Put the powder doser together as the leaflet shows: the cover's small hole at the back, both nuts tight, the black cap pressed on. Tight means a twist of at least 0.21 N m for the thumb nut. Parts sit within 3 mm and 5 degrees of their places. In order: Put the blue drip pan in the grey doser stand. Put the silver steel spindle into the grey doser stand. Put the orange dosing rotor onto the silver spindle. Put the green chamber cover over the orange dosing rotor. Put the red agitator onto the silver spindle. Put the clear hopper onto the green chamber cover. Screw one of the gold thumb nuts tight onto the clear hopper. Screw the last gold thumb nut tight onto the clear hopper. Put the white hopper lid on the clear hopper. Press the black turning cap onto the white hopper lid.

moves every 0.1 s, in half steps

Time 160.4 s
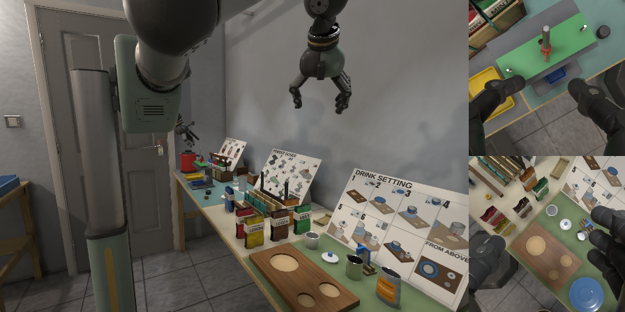C511 R553492396522577560594500467079t500451645i523547646m500547647r477548647e482470318 L427549625549587496485504401039t500529645i523399630m500472646r477398629e360437575

hold
hold
hold
Lt500507502i500504503m500493502r500503503
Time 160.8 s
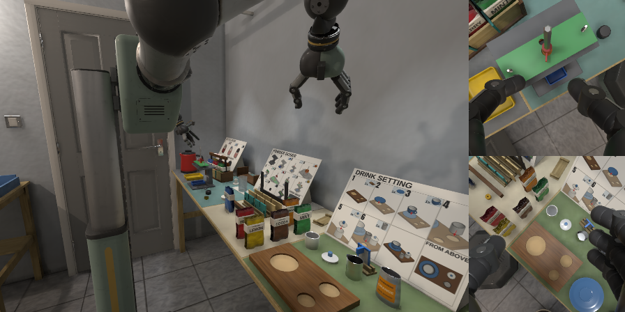C511 R554492396521577560594500467079t500451645i523547646m500547647r477548647e482470318 L427549625549587496485504401039t500529645i523397629m500472646r477398629e360437575

Lt500522505i500513510m500479504r500512509
Lt500537503i500522514m500464502r500521514
Lt500536500i500524514m500464499r500521513
Lt500530495m500477497r500517509
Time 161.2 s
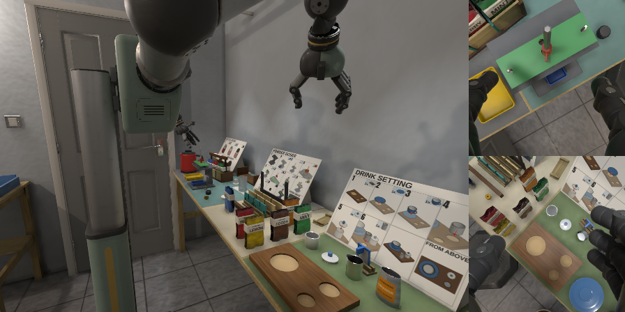C511 R554492396522577560594500467079t500451645i523547646m500547647r477548647e482470318 L427549625549587496485504401102t500559649i523417642m500439650r477416642e360437575

Lt500516496m500487497
Lt500508497
hold
L502496499t500500499i500503500m500501499r500503500
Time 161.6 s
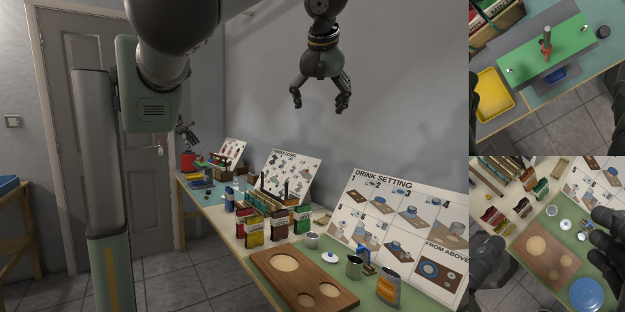C511 R554492396522577560594500467079t500451645i523547646m500547647r477548647e482470318 L427549625549587496485504401126t500574646i523425647m500427647r477425647e360437575

L518484491499500498500t500497499i500506500m500505499r500506500
L541472482t500493500i500508500m500508500r500509500
L570460471499500496500t500491500i500509500m500509500r500510500
L591458462500502493500t500490500i500510500m500510500r500510500
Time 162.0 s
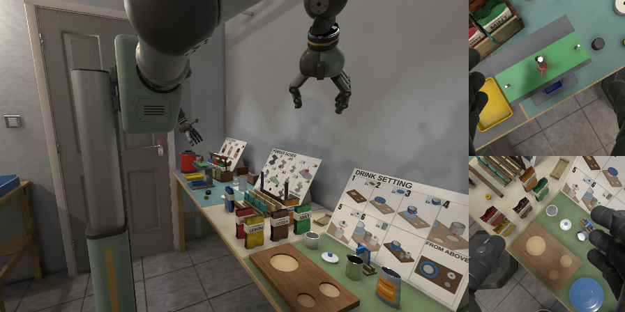C511 R554492396522577560594500467079t500451645i523547646m500547647r477548647e482470318 L437544622551586495485503401115t500568646i523435647m500435647r477435647e360436575

L599486459500502493500t500492500i500511500m500510500r500510500e517520520
L602522460498500494500t500493500i500511500m500511500r500510500
L600548461498500494500t500494499i500511500m500511500r500511500
L594560463500502493500t500494499i500509500m500504500r500510500
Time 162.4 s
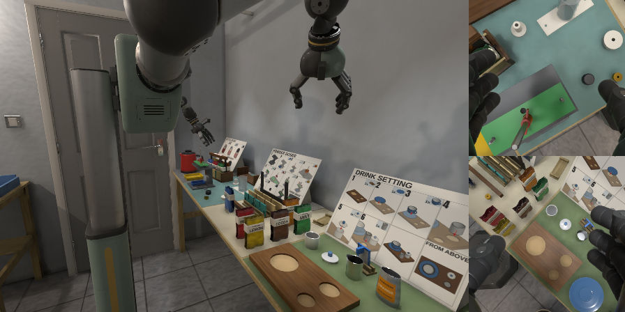C511 R554492396522577560594500467079t500451645i523547646m500547647r477548647e482470318 L459547613555584494485503401093t500559646i523448647m500448647r477448647e365446581

L593564464500502493500t500493499i500504500m500504500r500504500
L591564462498500494500t500492500i500503500m500504500r500503500
L592564460498500494500t500501500i500501500m500501500r500501500
L593566461501502494500t500497501i500505500m500504500r500505500
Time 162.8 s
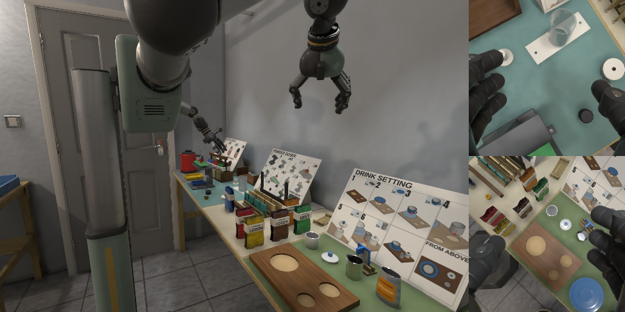C511 R554492396522577560594500467079t500451645i523547646m500547647r477548647e482470317 L480562605558581492484502401082t500553645i523453647m500452647r477453647e373470588

L591566465501502494500t500499500i500501500m500502500r500501500
L591570462500500493500t500495500
L590568463498500494500t500495500i500501500m500502500r500501500
L585568464499500496500t500490500i500504500m500504500r500504500
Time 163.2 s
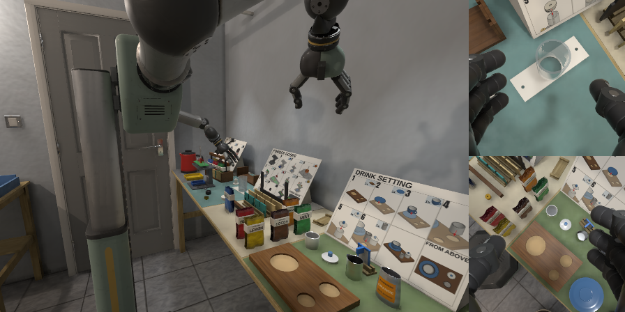C511 R554492396522577560594500467079t500451645i523547646m500547647r477548647e482470317 L498575598561578491483502402079t500551645i523455647m500454647r477455647e387495588

L569556472501500494500t500498500i500499500m500499500r500499500
L546542478m500499500
L522520489m500498500
hold
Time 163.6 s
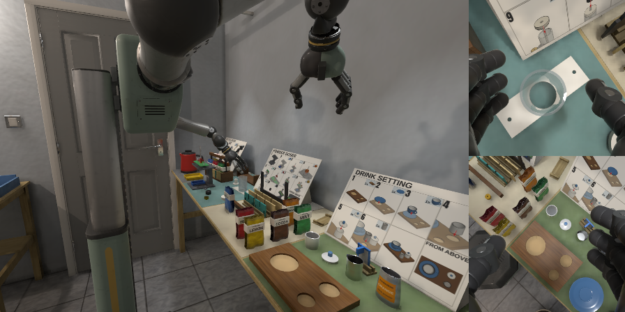C511 R554492396521577560594500467079t500451645i523547646m500547647r477548647e482470317 L512586593563577490482502402075t500547645i523454647m500455647r477454647e397506585

L496498501
hold
hold
hold
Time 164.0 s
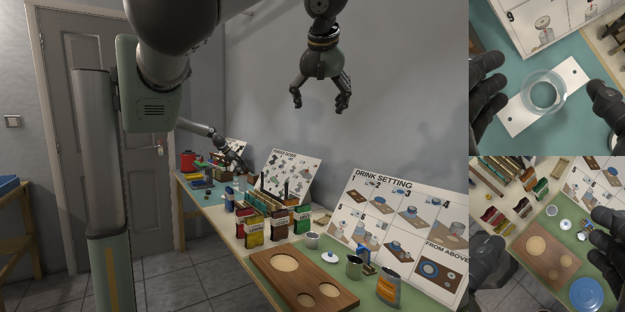C511 R554492396522577560594500467079t500451645i523547646m500547647r477548647e482470317 L512586593564577491483503402075t500547645i523454647m500454647r477454647e397506585

L497514502
L495530504499498498500
L494542502
L494544502
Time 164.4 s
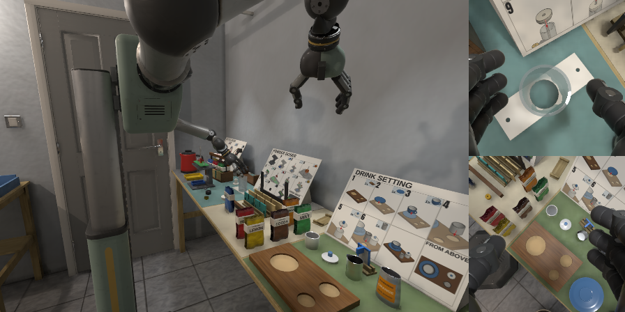C511 R554492396521577560594500467079t500451645i523547646m500547647r477548647e482470317 L512592593564576491484502401075t500547645i523454647m500454647r477454647e397508583

L496542501
L497538500e515514494
L497534500
L497530500
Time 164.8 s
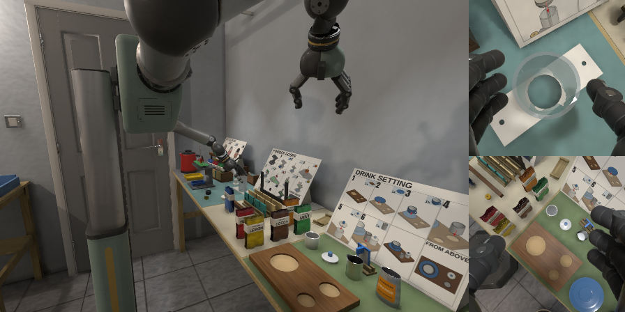C511 R554492396522577560594500467079t500451645i523547646m500547647r477548647e482470317 L511601594564576491483502401075t500547645i523454647m500454647r477454647e400512581

L497518500
hold
L499498498
hold
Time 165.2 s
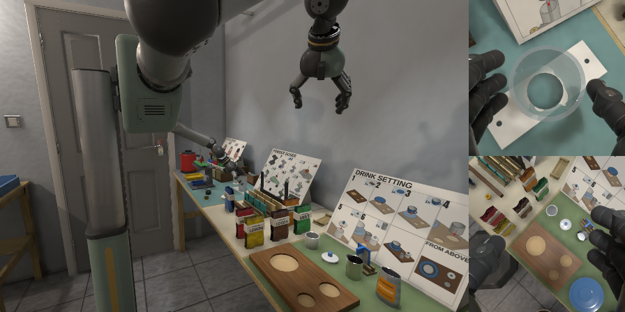C511 R554492396522577560594500467079t500451645i523547646m500547647r477548647e482470317 L511604593564576491484502401075t500547645i523454647m500454647r477454647e401513581

Lt500499500i500501500m500502500r500501500
Lt500495500i500505500m500505500r500505500
Lt500492500i500508500m500508500r500508500
Lt500490500i500511500m500510500r500510500
Lt500489500i500511500m500511500r500511500
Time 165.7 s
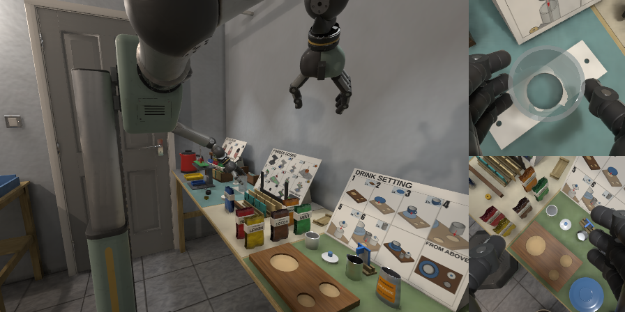C511 R554492396522577560594500467079t500451645i523547646m500547647r477548647e482470317 L511604593564576491484502401062t500541645i523461647m500461647r477461647e401513581

Lt500489500i500511500m500511500r500511500
Lt500499499i500500499m500500499r500500499
Lt500492498i500501499m500504499r500501499
Lt500483495i500504498m500509498r500505498
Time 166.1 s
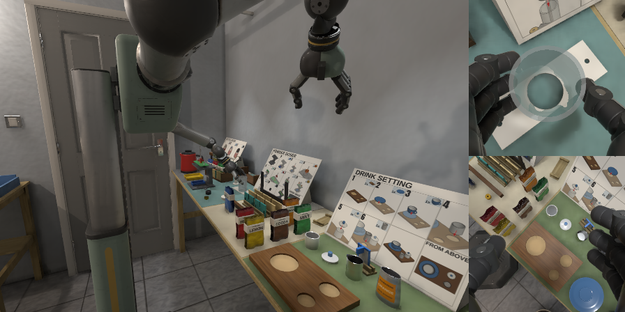C511 R554492396522577560594500467079t500451645i523547646m500547647r477548647e482470317 L511604593564576491484502401055t500537645i523468647m500464647r477467647e401513581

Lt500481495i500507499m500512498r500508499
Lt500479494i500511498m500517497r500512498
Lt500479495
Lm500518497
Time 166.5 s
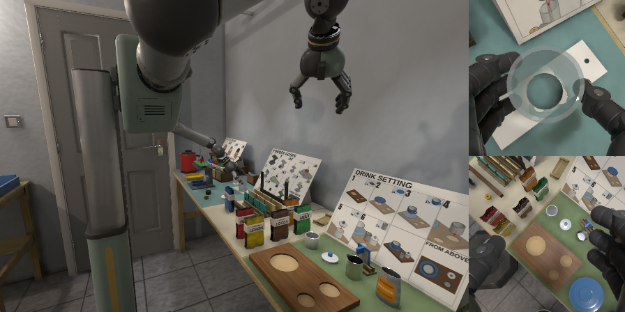C511 R554492396521577560594500467079t500451645i523547646m500547647r477548647e482470317 L511604593564576491484502401052t500534645i523470646m500465647r477469646e401513581

Lm500517497
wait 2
L498480501
L498458501
L498432501
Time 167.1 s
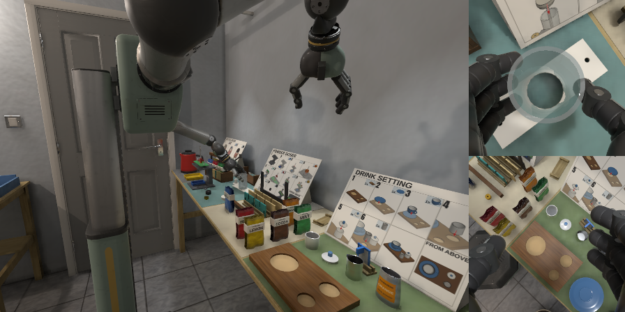C511 R554492396521577560594500467079t500451645i523547646m500547647r477548647e482470317 L511598594564576491484502401052t500534645i523470646m500465647r477469646e399511582

L497420500
L497444500
L499478498
hold
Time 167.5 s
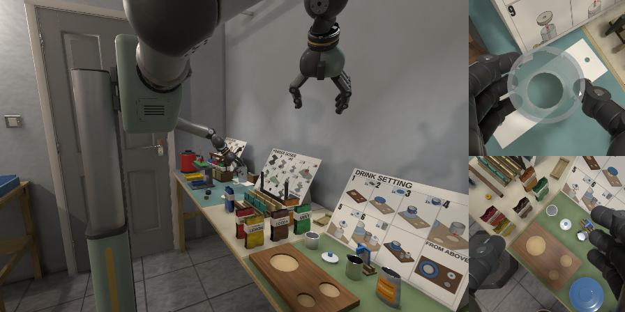C511 R553492396522577560594500467079t500451645i523547646m500547647r477548647e482470317 L511588594564576491484502401052t500534645i523470646m500465647r477469646e396506584

hold
hold
L497498500
L490486503
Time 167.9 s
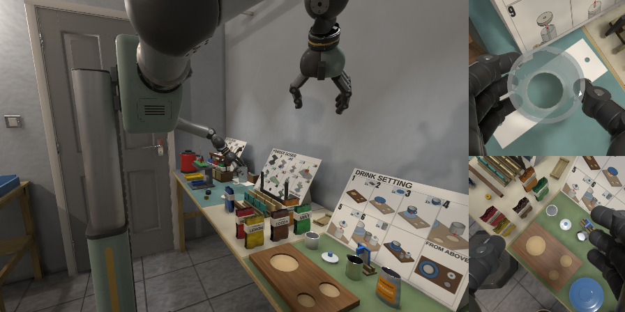C511 R554492396521577560594500467079t500451645i523547646m500547647r477548647e482470317 L511588594564576491484502401052t500534645i523470646m500465647r477469646e396506584

L474464509
L457440519
L439416528500502500500
L425404530
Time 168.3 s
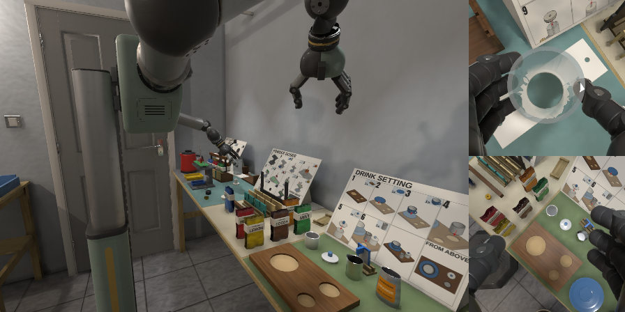C511 R554492396521577560594500467079t500451645i523547646m500547647r477548647e482470317 L501574598564576491483502401052t500534645i523470646m500465647r477469646e387496587

L424398531501504502500
L425402530
L425400533498504501500
L423400534
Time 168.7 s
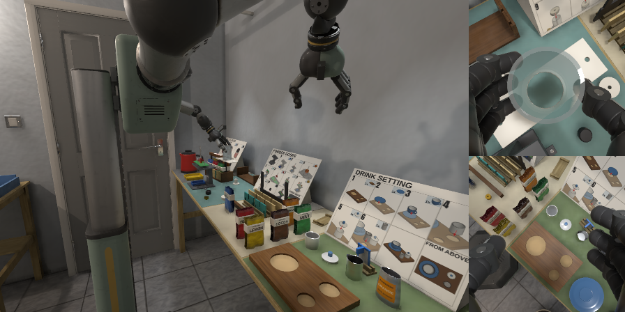C511 R554492396522577560594500467079t500451645i523547646m500547647r477548647e482470317 L487555604563577490481503402052t500534645i523470646m500465647r477469646e374472588

L425402533500504500500e456384478
L437422526
L468464511
hold
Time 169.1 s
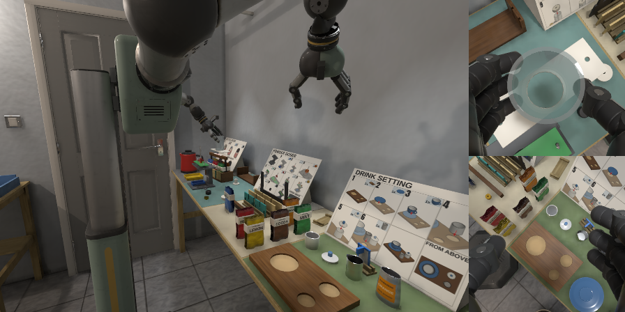C511 R553492396522577560594500467079t500451645i523547646m500547647r477548647e482470318 L474540609563577489479503402052t500534645i523470646m500465647r477469646e367453584

hold
hold
hold
L496496498
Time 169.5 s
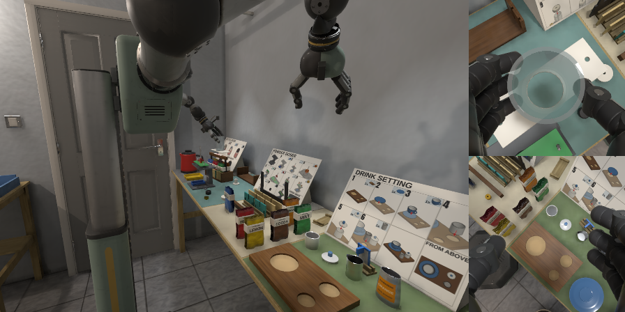C511 R554492396521577560594500467079t500451645i523547646m500547647r477548647e482470318 L475541610563577489479502402052t500534645i523470646m500465647r477469646e367453584

hold
L496496498
hold
hold
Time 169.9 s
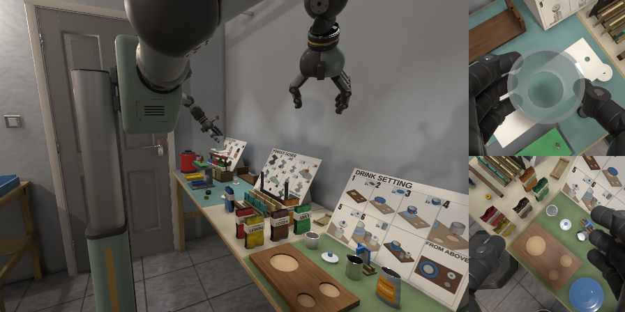C511 R554492396522577560594500467079t500451645i523547646m500547647r477548647e482470318 L475540610563577489479503402052t500534645i523470646m500465647r477469646e367453584

hold
L485478503
L470456510
L450434520501502502500
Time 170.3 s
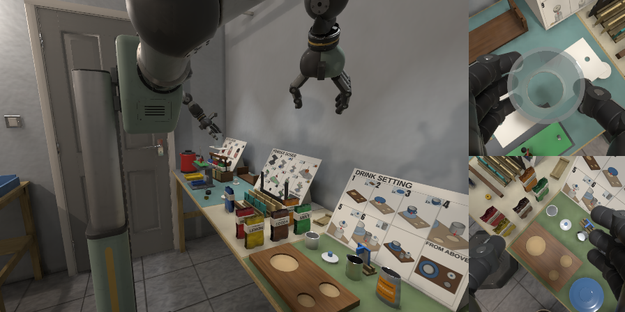C511 R554492396521577560594500467079t500451645i523547646m500547647r477548647e482470318 L471534611563577489479503402052t500534645i523470646m500465647r477469646e365449582

L435422526
L422426533498504501500
L412448535498504501500
L409492538500504500500
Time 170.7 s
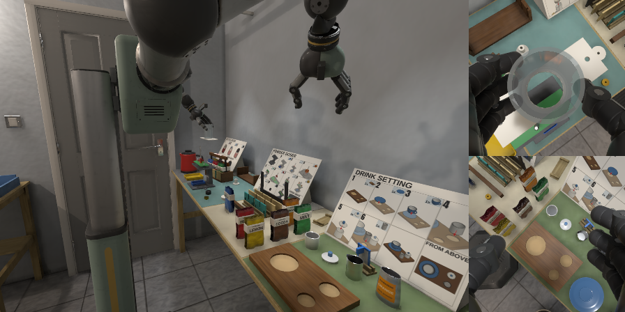C511 R554492396522577560594500467079t500451645i523547646m500547647r477548647e482470318 L453521619562578487477503403052t500534645i523470646m500465647r477469646e359436574

L413534537500504500500
L436564528
L463574515
L484578505501500502500
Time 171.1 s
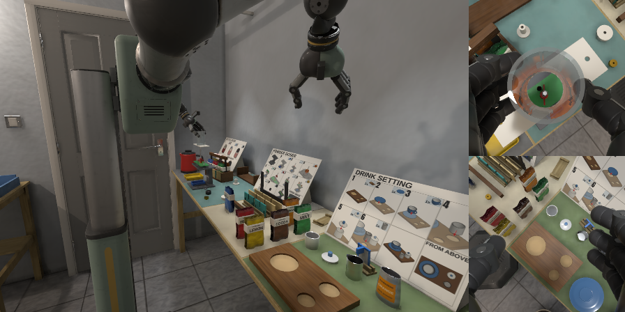C511 R554492396522577560594500467079t500451645i523547646m500547647r477548647e482470318 L441535624561578486475502403052t500534645i523470646m500465647r477469646e358439575

L494572499501500502500
L498570497
L498568497
L498554497
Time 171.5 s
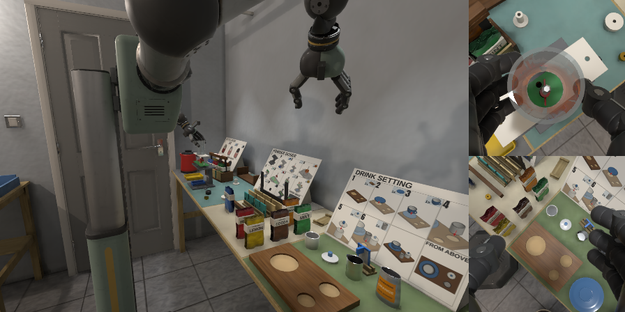C511 R554492396521577560594500467079t500451645i523547646m500547647r477548647e482470318 L441551624561578486475502403052t500534645i523470646m500465647r477469646e361447579

L497538500
L497520500
hold
hold
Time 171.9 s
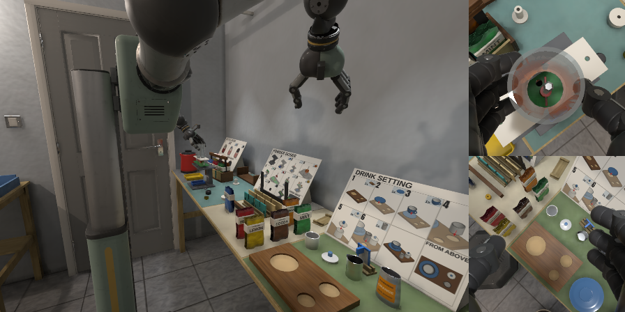C511 R554492396522577560594500467079t500451645i523547646m500547647r477548647e482470318 L441555624561578486475502403052t500534645i523470646m500465647r477469646e362450581

hold
hold
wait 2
L500498497
hold
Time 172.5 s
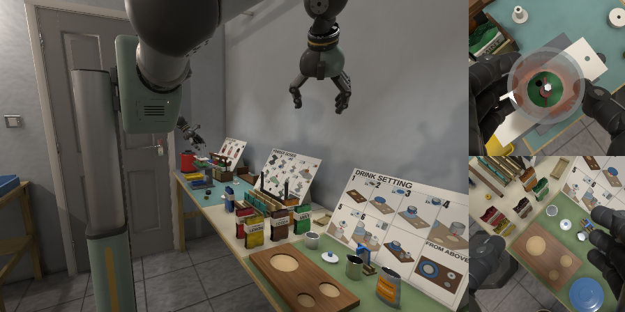C511 R554492396522577560594500467079t500451645i523547646m500547647r477548647e482470318 L441555624561578486475502403052t500534645i523470646m500465647r477469646e362450581

hold
hold
L497504500501500502500
L496510498
L496512498501500502500
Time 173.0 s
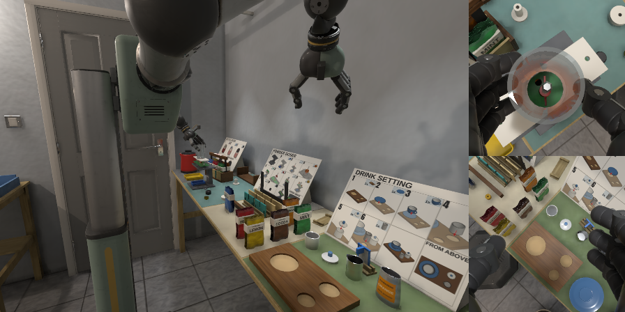C511 R554492396522577560594500467079t500451645i523547646m500547647r477548647e482470318 L441557624560579487475503403052t500534645i523470646m500465647r477469646e362451581

L497510500501500502500
L499508498
L499506498
L497506500
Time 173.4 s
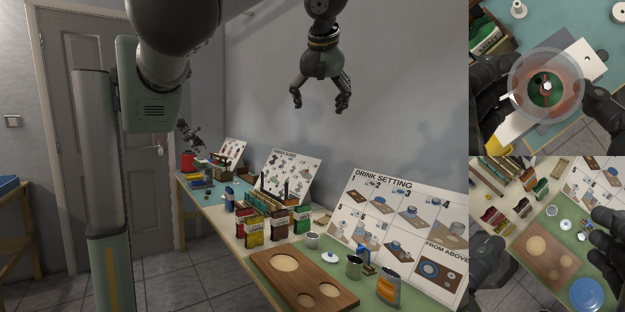C511 R554492396522577560594500467079t500451645i523547646m500547647r477548647e482470318 L441559624559579487475503403052t500534645i523470646m500465647r477469646e363452582

L497506500
L499506498
L498504497
L498502497
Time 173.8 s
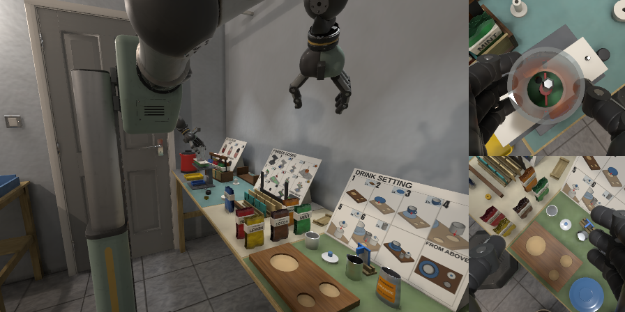C511 R554492396522577560594500467079t500451645i523547646m500547647r477548647e482470318 L441560624559579487475503403052t500534645i523470646m500465647r477469646e363453582

hold
hold
hold
L499502498
L499506498
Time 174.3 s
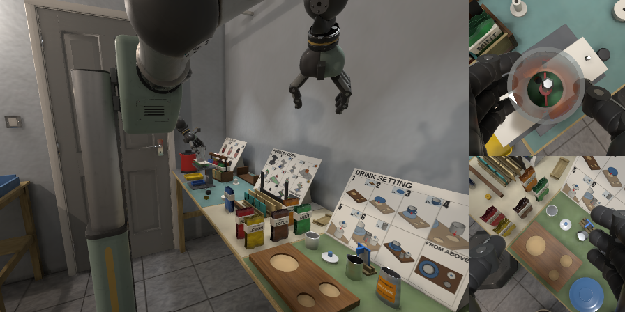C511 R554492396522577560594500467079t500451645i523547646m500547647r477548647e482470318 L441561624559579487475503403052t500534645i523470646m500465647r477469646e363453582

L499508498
L499506498
L499506498
L499506498
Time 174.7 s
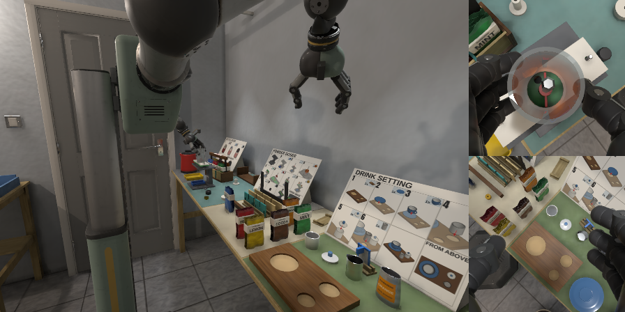C511 R554492396522577560594500467079t500451645i523547646m500547647r477548647e482470318 L441563624559579487475503403052t500534645i523470646m500465647r477469646e364455583

L497504500
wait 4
L499500498t500484497i500507499m500513498r500508498
Lt500495500i500502500m500504500r500503500
Lt500501500i500499500m500499500r500499500
hold
Li500499500m500499500r500499500
Lt500501500i500499500m500499500r500499500
Lt500503500i500497500m500497500r500497500
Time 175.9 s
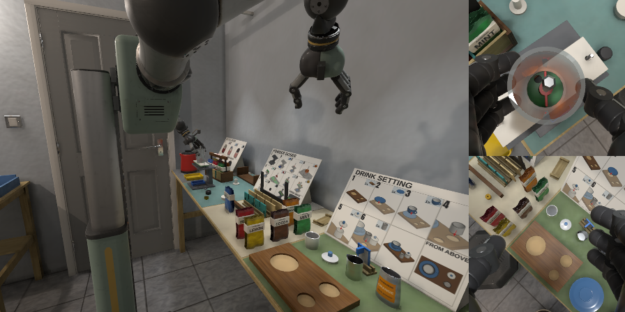C511 R554492396522577560594500467079t500451645i523547646m500547647r477548647e482470318 L441564624559579487475503403057t500537645i523468646m500463647r477467646e364455583

Lt500507500i500490500m500494500r500491500
L499498498t500510500i500488500m500491500r500488500
Lt500511500i500487500m500489500r500487500
Lt500510500i500489500m500490500r500489500
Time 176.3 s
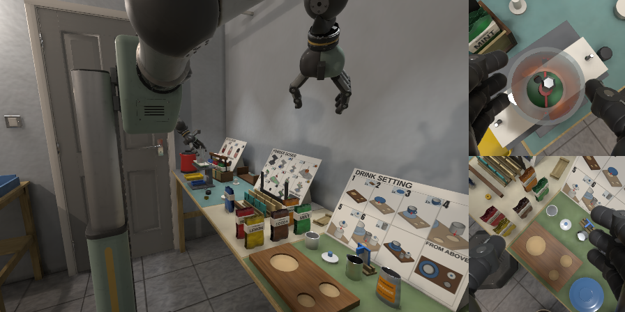C511 R554492396522577560594500467079t500451645i523547646m500547647r477548647e482470318 L441564624559579487475503403076t500547645i523455646m500453647r477455646e364455583

Lm500494499
Lm500498499
hold
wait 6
L498494497
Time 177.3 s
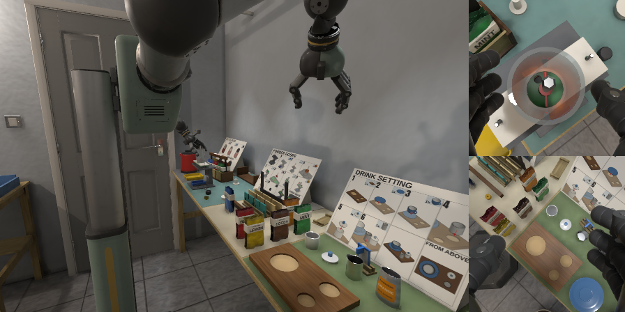C511 R554492396522577560594500467079t500451645i523547646m500547647r477548647e482470318 L441564624559579487475503403084t500552645i523450646m500449646r477450646e364455583

L493474500
L487452502
L475434503
L462424506
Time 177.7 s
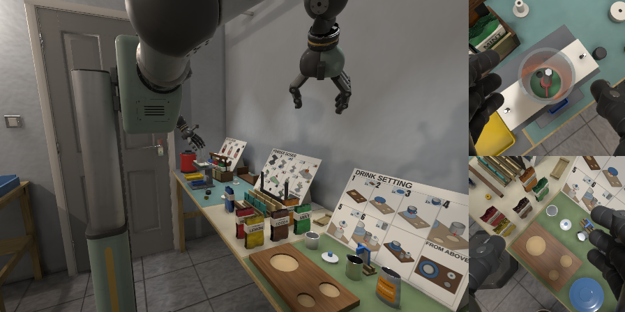C511 R554492396522577560594500467079t500451645i523547646m500547647r477548647e482470318 L437553625559579487475503403084t500552645i523450646m500449646r477450646e361449580

L452418508e484440472
L447422509e487444472
L465452506498502501500e491466482
L488484501e496492495
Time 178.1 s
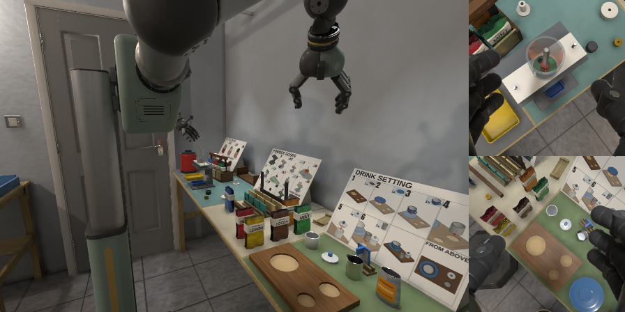C511 R553492396522577560594500467079t500451645i523547646m500547647r477548647e482470318 L429540626559580487475503403084t500552645i523450646m500449646r477450646e358438574

hold
hold
hold
hold
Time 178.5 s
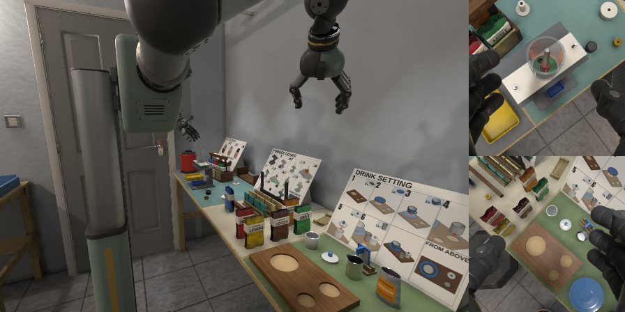C511 R554492396521577560594500467079t500451645i523547646m500547647r477548647e482469317 L429540627559580486474502403084t500552645i523450646m500449646r477450646e358438575

L507490475508506504500t500495500i500504500m500505500r500504500
L519482449514516509500t500491500i500508500m500508500r500507500
L535484419521526515500t500488500i500511500m500511500r500510500
L544494398527532520500i500512500m500511500r500511500
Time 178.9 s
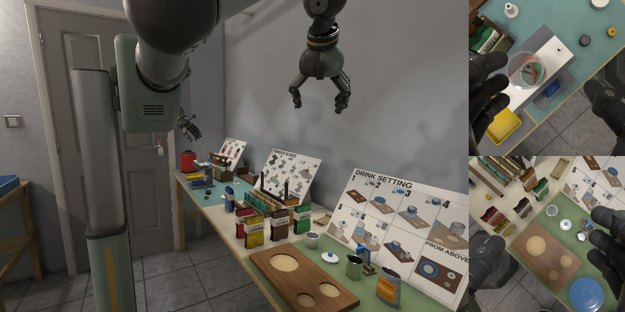C511 R553492396522577560594500467079t500451645i523547646m500547647r477548647e482469317 L434538614550586489461511409067t500543645i523459646m500458646r477458646e358432572

L544520395525534521500t500494500i500512500m500512500r500512500
L539550402523534521500t500495500i500510500m500511500r500511500e537494520
L534576415517530517500t500496500i500505500m500505500r500505500
L529588424515528517500t500495500i500504500m500504500r500504500
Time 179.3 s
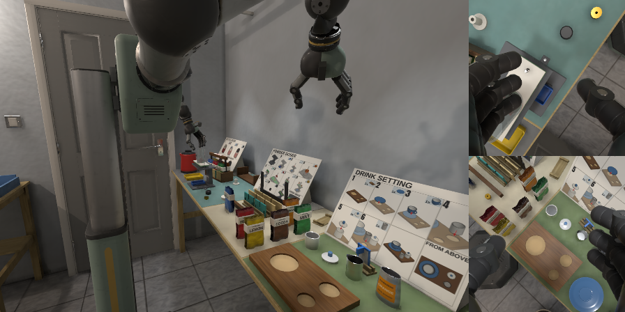C511 R554492396521577560594500467079t500451645i523547646m500547647r477548647e482470317 L443551594535594493438517423051t500538645i523469646m500468646r477468646e365430575

L527590433513526515500t500495500i500502500
L528594430513524515500t500495500
L528592430513524515500t500498500
L526590431511524514500
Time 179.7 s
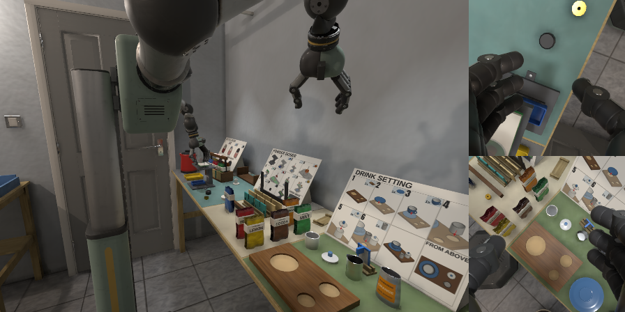C511 R554492396522577560594500467079t500451645i523547646m500547647r477548647e482470318 L449571579523597497423516438046t500534645i523470646m500470646r477470646e372453586

L525588437509524516500t500498499r500501500
L523586441509522516500t500499500r500500501e528688494
L527590435508524514500t500498500i500501500r500501500e549670482
L529592434508524514500t500492499i500504500m500503500r500504500e564648472
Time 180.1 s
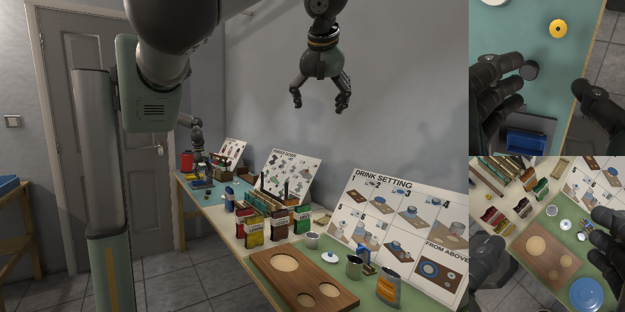C511 R553492396522577560594500467079t500451645i523547646m500547647r477548647e482469317 L455591566512599499412510454044t500532645i523471646m500470646r477470647e378491586

L523582441508522514500t500499500i500499500m500500501r500500499e563620471
L518562457506516511500i500499500
L508534477504508505500m500499500r500499500
L500514490501504502500
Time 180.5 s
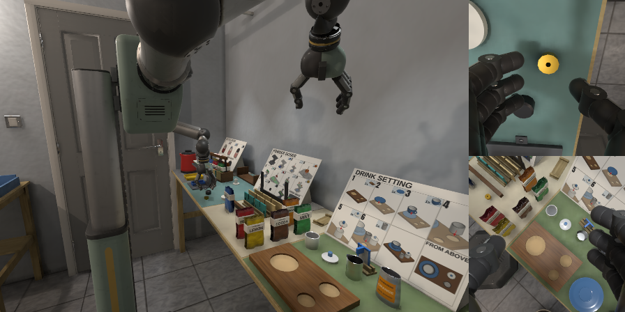C511 R554492396521577560594500467079t500451645i523547646m500547647r477548647e482470317 L458603558505600502407506463042t500531645i523471646m500471647r477471646e388510581

hold
hold
hold
hold
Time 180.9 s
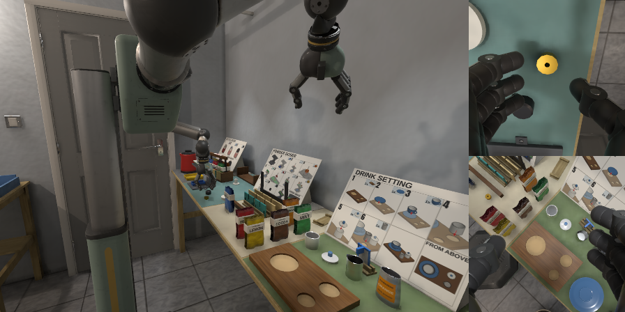C511 R554492396522577560594500467079t500451645i523547646m500547647r477548647e482470317 L458603558505600502407506464043t500531645i523471646m500471646r477471647e388510581

hold
L498500504
hold
hold
